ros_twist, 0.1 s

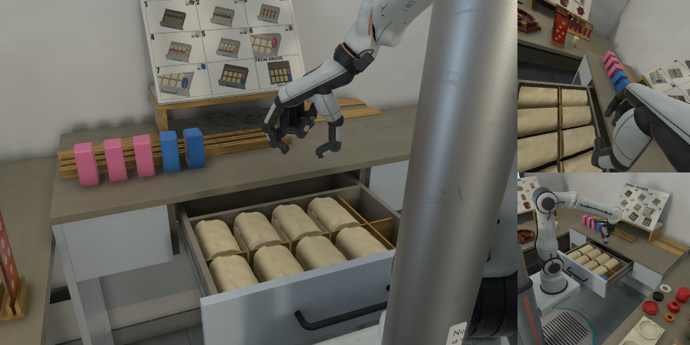R 499 -14 225, -4 1 -100, 63 78 -2, 33, tips 22 29 160, 22 104 161, 9 62 106, -14 57 94, -30 56 85. Base. Camera -231 335 583, 85 -30 -44, -34 -94 -1

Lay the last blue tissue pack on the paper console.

twist: {linear: {x: -0.161, y: -0.125, z: -0.037}, angular: {x: 0.04, y: 0.09, z: 0.63}}
gripper: {position: 0.033}
thumb: {thumb_x: 0.000, thumb_y: 0.000, thumb_z: 0.000}
index: {index_x: 0.000, index_y: 0.000, index_z: 0.000}
middle: {middle_x: 0.000, middle_y: 0.000, middle_z: 0.000}
ring: {ring_x: 0.000, ring_y: 0.000, ring_z: 0.000}
little: {little_x: 0.000, little_y: 0.000, little_z: 0.000}
cmd_vel: {linear: {x: 0.000, y: 0.000}, angular: {z: 0.00}}
